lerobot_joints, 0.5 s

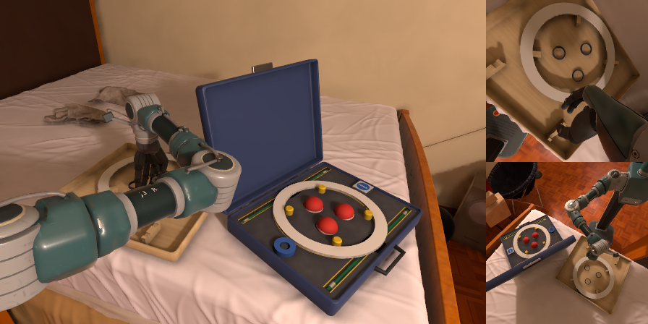R joints 76 42 -72 89 81 -101 51, 517 -159 110, -65 6 -76, 76 -10 -65, 31, tips 15 24 124, 24 70 126, 6 70 125, -10 40 66, -22 39 60. Torso joints 577. Base. Camera -179 -452 648, 85 2 -53, 5 -100 4
{"j1.pos": 75.5, "j2.pos": 42.2, "j3.pos": -72.1, "j4.pos": 88.8, "j5.pos": 80.8, "j6.pos": -100.7, "j7.pos": 50.9, "grip.pos": 32, "thumb_x.pos": 15.1, "thumb_y.pos": 23.8, "thumb_z.pos": 124.4, "index_x.pos": 24.0, "index_y.pos": 69.9, "index_z.pos": 125.8, "middle_x.pos": 6.2, "middle_y.pos": 69.7, "middle_z.pos": 125.4, "ring_x.pos": -9.6, "ring_y.pos": 39.9, "ring_z.pos": 66.2, "little_x.pos": -21.6, "little_y.pos": 38.6, "little_z.pos": 59.6, "t1.pos": 577.2, "forward.pos": 0.0, "left.pos": 0.0, "turn_left.pos": 0.0}

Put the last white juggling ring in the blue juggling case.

{"j1.pos": 75.0, "j2.pos": 31.4, "j3.pos": -73.6, "j4.pos": 75.5, "j5.pos": 78.6, "j6.pos": -98.5, "j7.pos": 43.3, "grip.pos": 32, "thumb_x.pos": 15.4, "thumb_y.pos": 24.3, "thumb_z.pos": 124.4, "index_x.pos": 24.0, "index_y.pos": 69.8, "index_z.pos": 125.8, "middle_x.pos": 6.2, "middle_y.pos": 69.5, "middle_z.pos": 125.3, "ring_x.pos": -9.6, "ring_y.pos": 40.0, "ring_z.pos": 65.9, "little_x.pos": -21.4, "little_y.pos": 39.1, "little_z.pos": 59.5, "t1.pos": 577.3, "forward.pos": 0.0, "left.pos": 0.0, "turn_left.pos": 0.0}
